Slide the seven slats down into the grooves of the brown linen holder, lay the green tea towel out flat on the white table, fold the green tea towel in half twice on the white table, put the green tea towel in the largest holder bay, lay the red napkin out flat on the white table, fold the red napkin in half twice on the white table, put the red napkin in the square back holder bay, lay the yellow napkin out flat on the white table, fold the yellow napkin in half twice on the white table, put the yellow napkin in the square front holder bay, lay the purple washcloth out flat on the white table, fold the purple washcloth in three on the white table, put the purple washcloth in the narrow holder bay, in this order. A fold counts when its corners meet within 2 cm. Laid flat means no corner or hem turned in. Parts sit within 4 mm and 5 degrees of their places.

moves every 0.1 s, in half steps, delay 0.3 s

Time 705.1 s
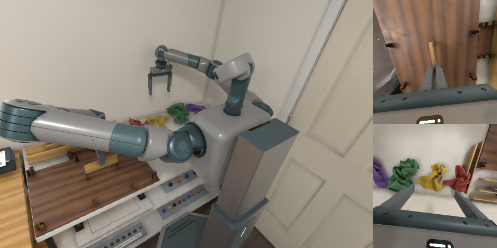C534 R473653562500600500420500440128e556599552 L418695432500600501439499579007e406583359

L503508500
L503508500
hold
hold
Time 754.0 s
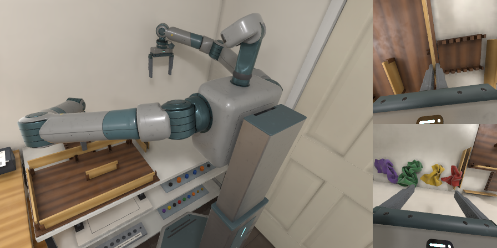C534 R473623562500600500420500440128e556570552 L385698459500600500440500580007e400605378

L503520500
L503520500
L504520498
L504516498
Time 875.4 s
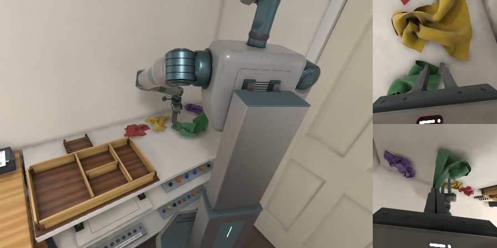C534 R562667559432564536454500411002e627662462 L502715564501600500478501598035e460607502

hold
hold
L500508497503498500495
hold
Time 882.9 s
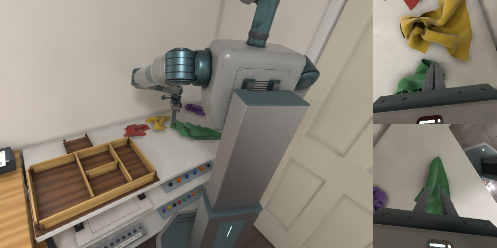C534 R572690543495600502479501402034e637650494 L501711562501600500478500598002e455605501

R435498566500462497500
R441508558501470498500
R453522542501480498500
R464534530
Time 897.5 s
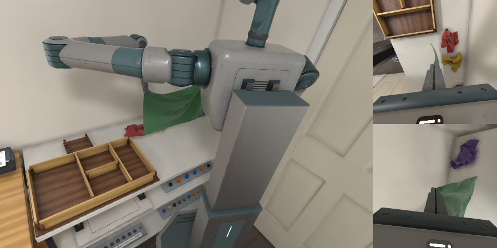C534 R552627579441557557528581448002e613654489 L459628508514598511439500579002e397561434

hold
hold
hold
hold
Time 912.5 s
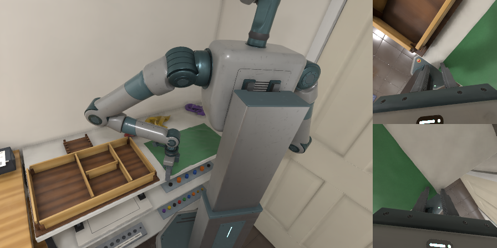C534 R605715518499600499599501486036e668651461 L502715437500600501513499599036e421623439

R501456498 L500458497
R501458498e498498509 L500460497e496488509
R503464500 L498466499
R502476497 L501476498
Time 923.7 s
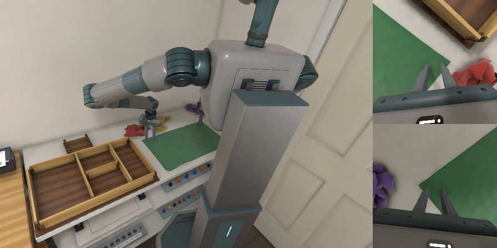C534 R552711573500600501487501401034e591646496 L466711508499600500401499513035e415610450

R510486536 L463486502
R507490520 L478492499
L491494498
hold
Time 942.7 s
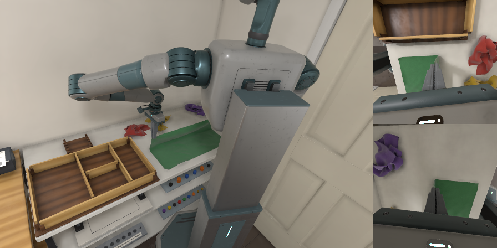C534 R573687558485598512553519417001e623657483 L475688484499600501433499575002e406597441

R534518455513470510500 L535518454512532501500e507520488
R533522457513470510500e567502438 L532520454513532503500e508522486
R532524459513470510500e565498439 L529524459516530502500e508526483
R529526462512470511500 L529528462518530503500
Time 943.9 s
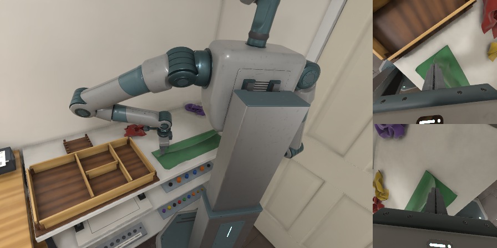C534 R587697539462590519580543458001e658656454 L490698465499597524479476595002e411610431

R519532475513480510500 L519532475527520508500
R518532476513480510500 L519532475528520509500
R517532478511482508500 L518532476528520509500
R516530479510482507500 L517530478527518508500
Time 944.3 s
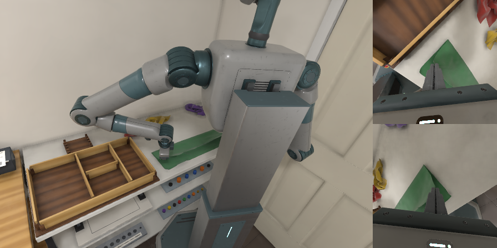C534 R591702534454587519582550473001e666653447 L493703461499593538494462592002e414616425

R512524484508486506500 L512524484521514506500
R508518489506490505500 L508518486514510505500e514516491
R503510492503494502500 L506510492508506503500e508510499
Le506506502
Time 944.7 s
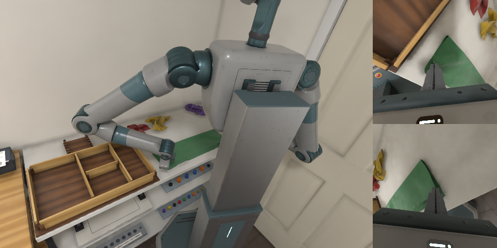C534 R594708530447583519582556486001e672650443 L496709457500585552506448585002e418622419

L501500498
R501500498
hold
hold
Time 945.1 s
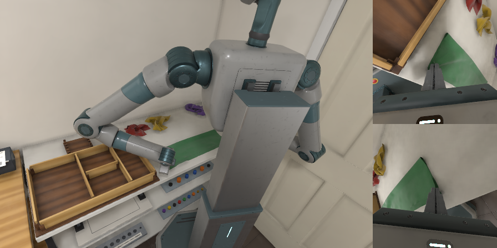C534 R595711528444581518581558492001e674649442 L498712455501581559513442580002e419624418

R501498498
hold
R500496497 L497500500502500501500
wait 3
R500496497 L501498496
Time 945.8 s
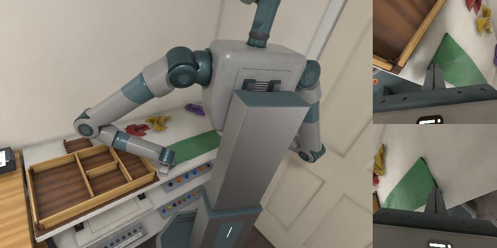C534 R595711528444581518581558492001e675649442 L498712456501581559513441580002e419624418

R502494497 L503496492
R505490494e500500493 L506492489
R508486493 L508490486
R509488492 L509492484
R509494492 L509496482
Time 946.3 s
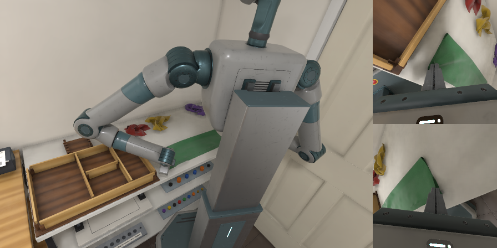C534 R595711528444581518581558492001e675649442 L498712455500581559513441580002e419624418

R510500490 L508502483
R508506489 L508506486
R507506490 L506506489
R506506492 L504504491
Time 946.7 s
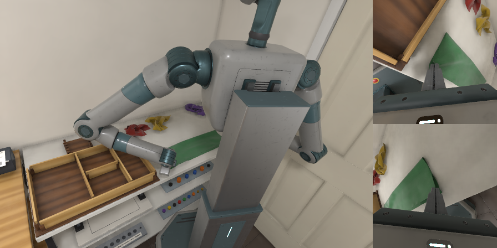C534 R596709527444581518581558492001e676648441 L499711453500581559513441580002e420624417

L503502492
hold
hold
hold
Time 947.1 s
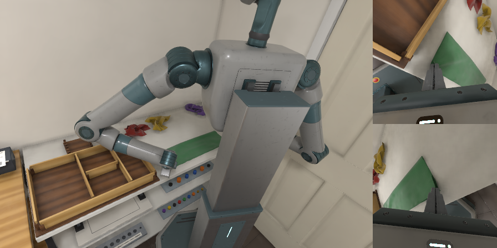C534 R597710526444581518581558492001e676648440 L500712451500580559513441580002e421626416

hold
R498498499502500501514 L502498501500500500507
R498496499502500501507 L502496501
R496494499500500500511 L502496504500500500508
R496494499 L502494504
R494494498500500500503 L502494504500500500504
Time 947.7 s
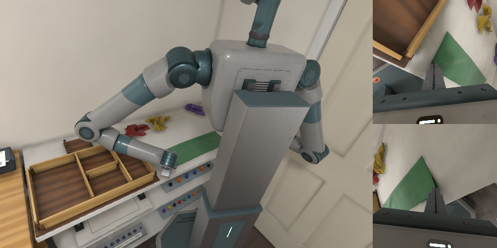C534 R597711526444581518581558492001e677648439 L500712451500581559513441580003e421626416

R496494499 L502494501
R500492497 L501492498
R508490496 L500490490
R515488494 L501486483
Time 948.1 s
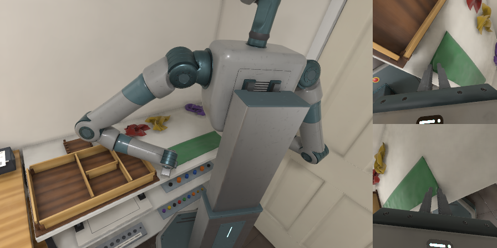C534 R597710526444581518581558492016e676648440 L500711452500581559513441580015e421626416

R522484491 L501484476
R526482489 L501484473
R526482489e518486489 L499482472e496494489
R524480491 L498478473e494492491
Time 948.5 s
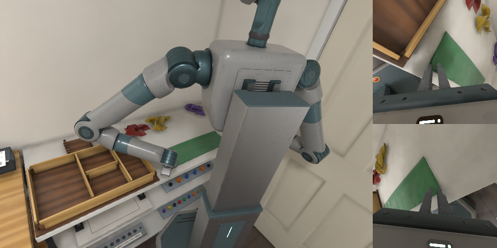C534 R597709525444581518581558492016e677647439 L500710451500581559513441580015e421625415

R522474491 L498472476
R519466492 L500468480
R515466494 L501468483
R512472494 L501472486
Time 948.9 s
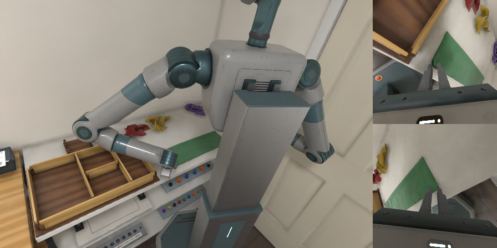C534 R601706524444581518581558492016e681645438 L500707447500581559513441580015e420624413

R508482496
hold
hold
hold
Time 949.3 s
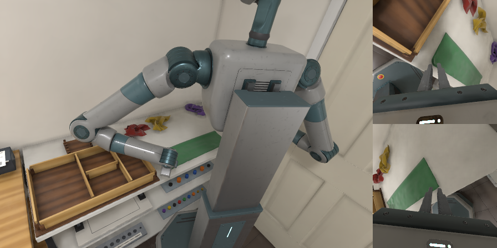C534 R604701523444581518581558493016e684642437 L500702444500581559513441580015e419623411

L504498511497502500505
L512496524494504501504
L521496549488510503500
L530494566482514504503e507510576
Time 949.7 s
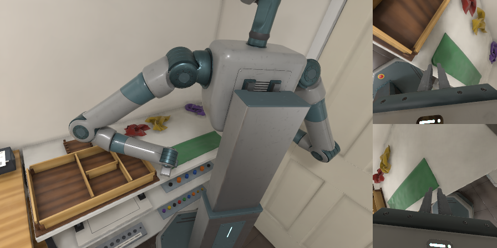C534 R605700523444581518581558492016e685641437 L500701443500581559513441580015e419623410

L535492582476516505500
L541490592474518505500
L545492592474518505500
L552492590475520506504
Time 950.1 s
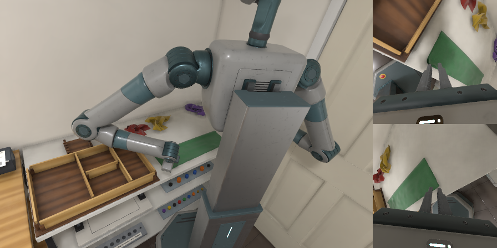C534 R605700523444581518581558492016e685641437 L503701450502584554518446583023e419623417

L561494582478520506500e549516630
L569494578480520507500e562518630
L574496574482520507500e573516626
L578498572484520508500
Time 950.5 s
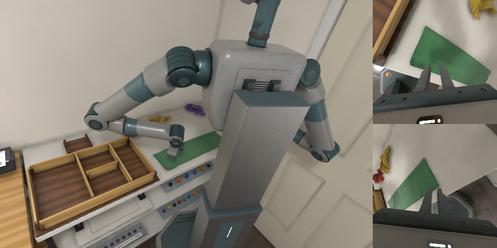C534 R605700523444581518581558492016e685641437 L510700466504591541528460587026e423626436

L578500572486520509500
L580500574486520509503
L580498574486520509500
L581498572484520508500
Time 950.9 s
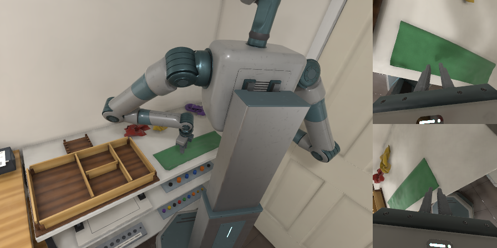C534 R605700523444581518581558492016e685641437 L522699479505595530540471587026e434629457

L579500571485520506500
L579500571485520506500
L578500572485520506500
L580498574485520506503
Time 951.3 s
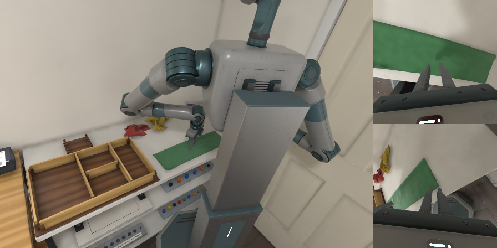C534 R605700523444581518581558492016e685641437 L535700492502598521551481584029e449629475

L578498572487520507500
L577498574487520507500
L577498571487520507500
L575498570487520507500
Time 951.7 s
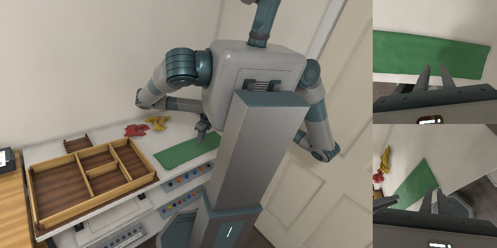C534 R605700523444581518581558492016e685641437 L548700504500599512561491579032e464626490

L573502566488518506500
L571506559490514503504
L567512554493510502500
L565516550496508502500
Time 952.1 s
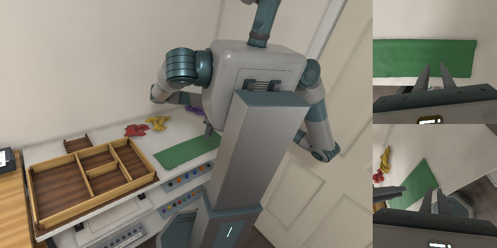C534 R605700523444581518581558492016e685641437 L561700517496600503570500571032e481622500

L565518547497508500497
L563518546497508500500
L561518542497508500500
L555518540497506500500
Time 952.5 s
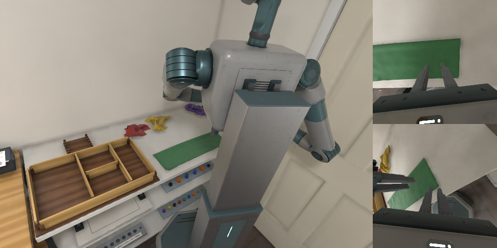C534 R605700523444581518581558492016e685641437 L573702527494600498575506566036e497620505

L546514532500506500500
L532510524
L517504513501502498500
hold
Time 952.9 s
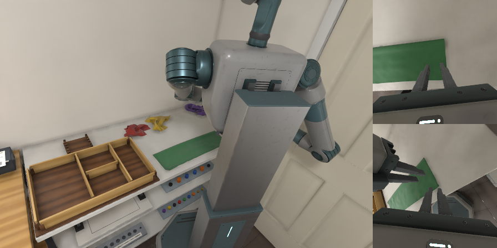C534 R605700523444581518581558492016e685641437 L583706535493600495578509562033e512618506

hold
hold
L500498497
hold
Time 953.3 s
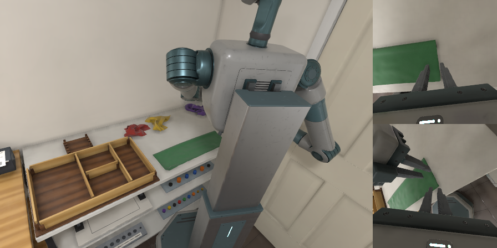C534 R605700523444581518581558492016e685641437 L588708538493600495579509561033e519617505

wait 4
L497502498
L497508498
L497516498
L497520498
L497522498
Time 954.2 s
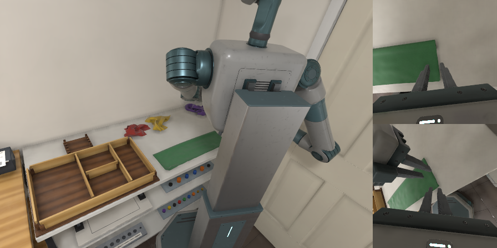C534 R605700523444581518581558492016e685641437 L588708538493600495579508561033e519617505

L500524497
L500526497
L498526496
L497520498
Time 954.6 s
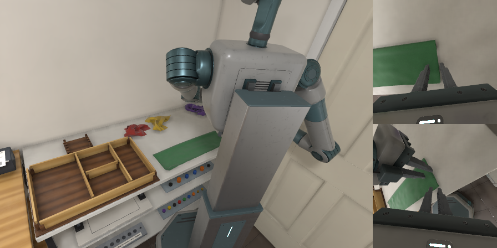C534 R605700523444581518581558492016e685641437 L588711538493600495579508561033e520619504

L498514499
hold
L497514498
hold
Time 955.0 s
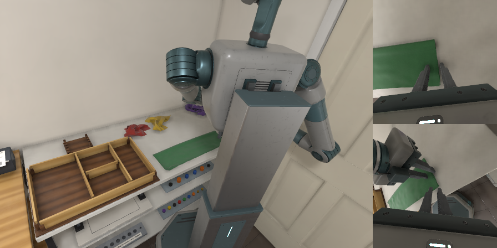C534 R605700523444581518581558492016e685641437 L588715538493600495579508561033e522620503

hold
L497514498499500502497
hold
L494514495498500503496
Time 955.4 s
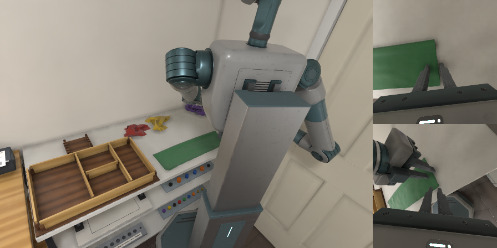C534 R605700523444581518581558493016e685641437 L588715538494600496579507561032e521620503

hold
L492514494498500503495
hold
hold
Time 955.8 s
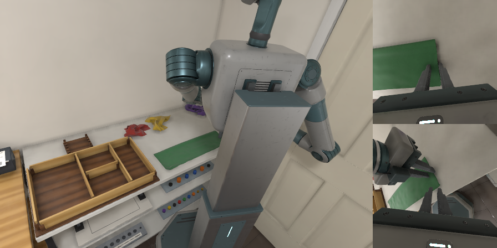C534 R605700523444581518581558492016e685641437 L589715539494600496579507561025e522620503

hold
L490512493498500503494
hold
L490512493498500503492
hold
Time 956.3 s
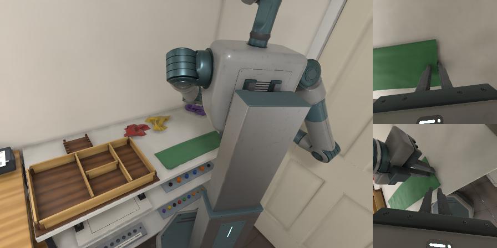C534 R605700523444581518581558492016e685641437 L589715539494600496579507561019e522620503

L490512493499500502492
hold
L490514493499500502494
L492514494499500502494
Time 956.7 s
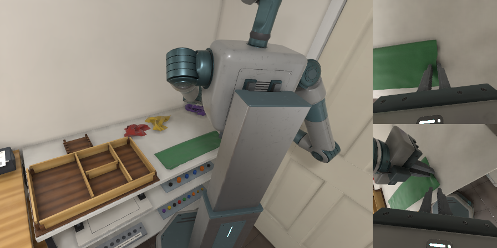C534 R605700523444581518581558492016e685641437 L589715539494600496579508561013e522620503

L492514494499500502494
L492514494500500500494
hold
hold
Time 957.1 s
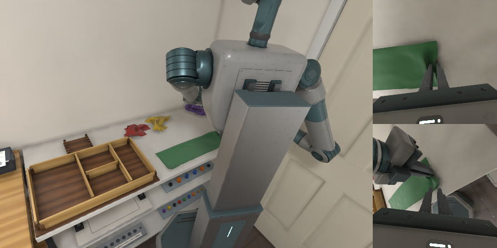C534 R605700523444581518581558492016e685641437 L588715539493600496579508560009e523620503

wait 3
L492510494
L490506493
L490500493
L490492493
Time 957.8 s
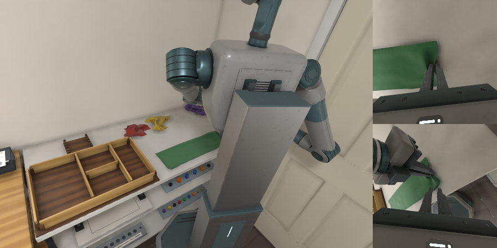C534 R605700523444581518581558492016e685641437 L588715539494600496579508560009e522620503

L492482494
L492474494e489486512
L492468491e485484513
L488466489e482486514
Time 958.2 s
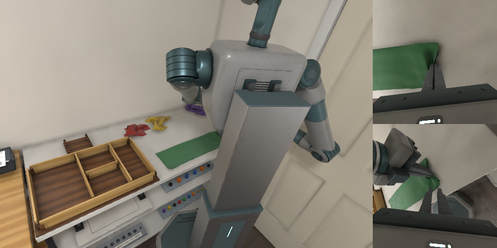C534 R605700523444581518581558492016e685641437 L588715538493600496579508560002e521620503

L487468487
L486468489
L487472490
L489478492
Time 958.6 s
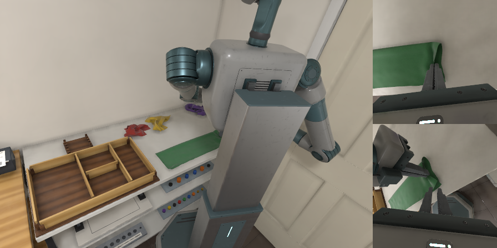C534 R605700523444581518581558492016e685641437 L586710537493600496579508560002e517618505

L492486494
hold
L498496496499500502500
L500498497
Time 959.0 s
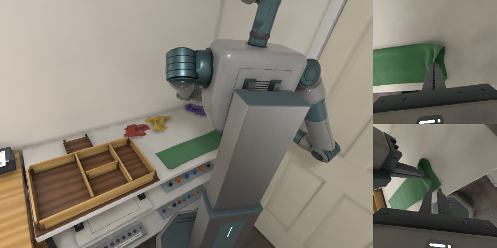C534 R605700523444581518581558492016e685641437 L584705536493600496579508561002e513617506

hold
hold
hold
L500504500
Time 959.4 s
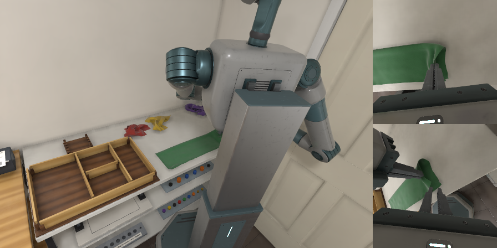C534 R605700523444581518581558492016e685641437 L584705535493600495579508560002e513617506

L505510504
L511520506
L516526509
L517530511
L517530511
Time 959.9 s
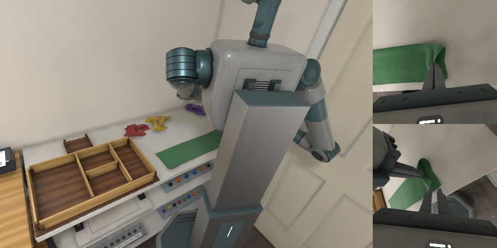C534 R605700523444581518581558492016e685641437 L584705536493600495579509561002e514617506

L511526508
L511522506501500498507
L506516505
L508510503501500498511
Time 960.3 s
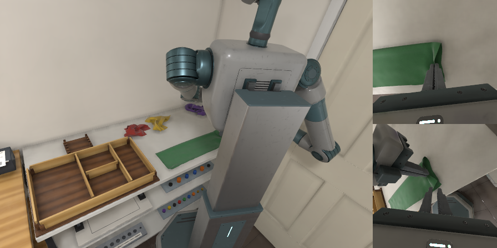C534 R605700523444581518581558492016e685641437 L587711538492600495579509561002e520618504

L508502503
L506496502500500500511
L503492502
L502488501500500500510
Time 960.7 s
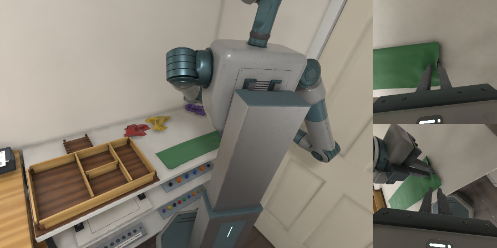C534 R605700523444581518581558492016e685641437 L589714539493600495579509560020e524619503

L498484499
L498482496503500500510
L495480496
L495480494500500500505
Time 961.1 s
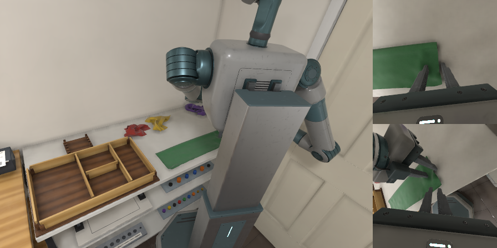C534 R605700523444581518581558492016e685641437 L590713540493600495579509560041e525618503

L494482495
L496486495
hold
hold
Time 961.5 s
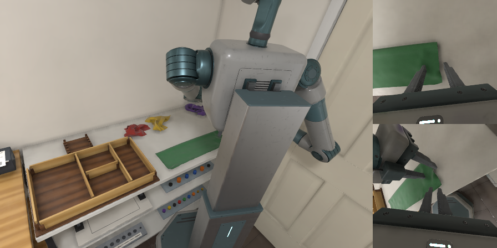C534 R605700523444581518581558492016e685641437 L590710540493600496579508561056e523617504

hold
L495500496502500497503
L489504494504500495494
L482510491506500492500
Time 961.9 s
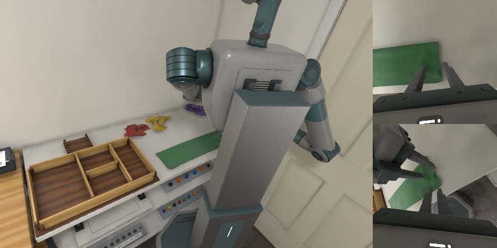C534 R605700523444581518581558492016e685641437 L589709539493600495579509561056e522617505

L477514490507500490489
L480516490507500490500
L484518491506500492500
L492520494
